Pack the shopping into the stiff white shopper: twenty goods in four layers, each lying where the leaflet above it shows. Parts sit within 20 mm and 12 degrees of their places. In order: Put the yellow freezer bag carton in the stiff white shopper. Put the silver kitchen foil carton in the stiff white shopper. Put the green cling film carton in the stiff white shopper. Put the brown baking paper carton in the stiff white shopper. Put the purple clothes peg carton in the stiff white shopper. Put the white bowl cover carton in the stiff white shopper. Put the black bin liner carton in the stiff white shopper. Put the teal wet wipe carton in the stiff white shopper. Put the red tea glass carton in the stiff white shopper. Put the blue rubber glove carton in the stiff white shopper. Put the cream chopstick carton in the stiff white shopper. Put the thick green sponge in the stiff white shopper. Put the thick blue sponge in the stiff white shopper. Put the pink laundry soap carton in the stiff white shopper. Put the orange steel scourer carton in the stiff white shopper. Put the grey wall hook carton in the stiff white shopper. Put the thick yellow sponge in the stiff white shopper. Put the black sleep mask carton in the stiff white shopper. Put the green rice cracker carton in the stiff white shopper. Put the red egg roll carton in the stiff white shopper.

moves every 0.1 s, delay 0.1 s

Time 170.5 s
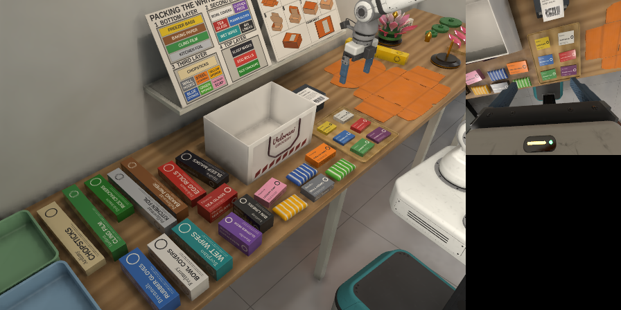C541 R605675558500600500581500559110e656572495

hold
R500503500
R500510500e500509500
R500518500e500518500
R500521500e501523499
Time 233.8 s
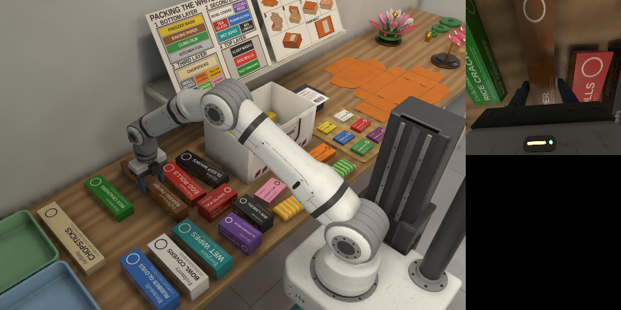C541 R435738489500600500574500568058e498628445

R500499500500500500480
hold
hold
hold
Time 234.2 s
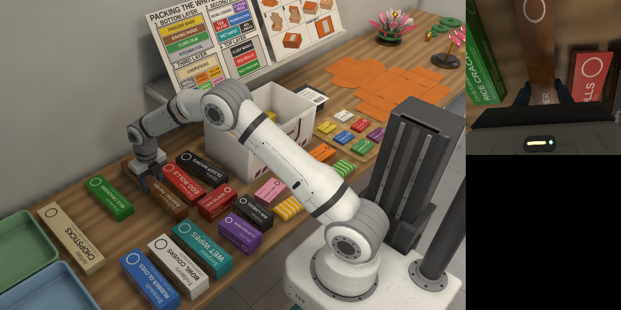C541 R435738489500600500574500568046e498628445

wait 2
R500499500500500500491
R500492500
R500482500
R500469500
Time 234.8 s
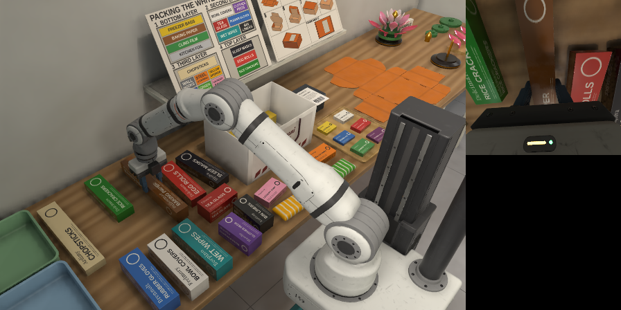C541 R435735489500600500574500568044e499627444

R500461500
R500463500
R500473500
R500487500
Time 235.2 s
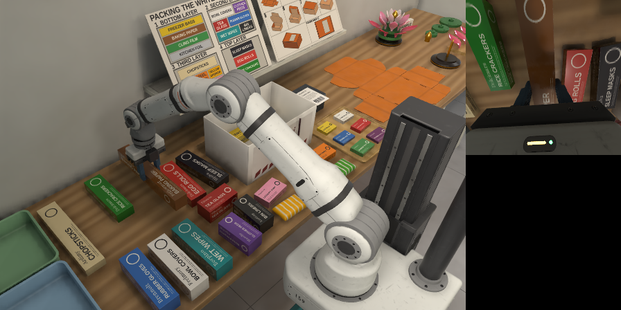C541 R435723489500600500574500568044e502621442

hold
R500499500
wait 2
R505493495500503500500
R512484490500507500500
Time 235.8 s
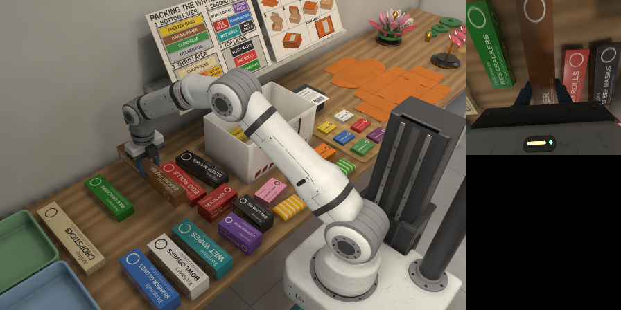C541 R435721489500600500574500568044e502620442

R523472483500513500500
R532465480500517500500
R539462479500519500500
R543463481499518500500
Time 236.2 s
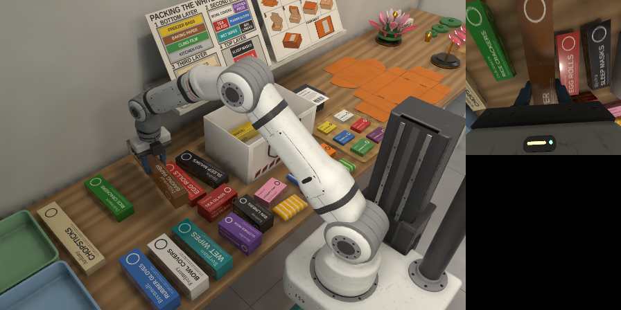C541 R443712484500600500583500555044e510609436

R547466484499517500500
R550469489499516499500
R553473494500516499500
R554478501500516499500
